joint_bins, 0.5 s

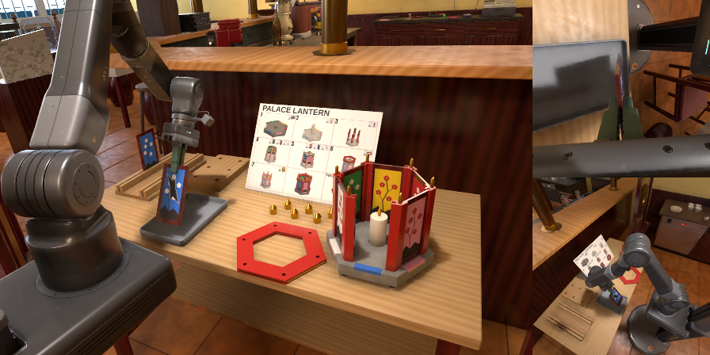R joints -24 48 85 8 76 102, 445 132 180, -49 -7 -87, -86 -11 50, 4. Torso joints 540. Base. Camera -222 -630 610, 74 51 -44, 54 -84 -7

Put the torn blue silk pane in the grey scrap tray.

129 128 128 128 128 127 0 128 128 128 128
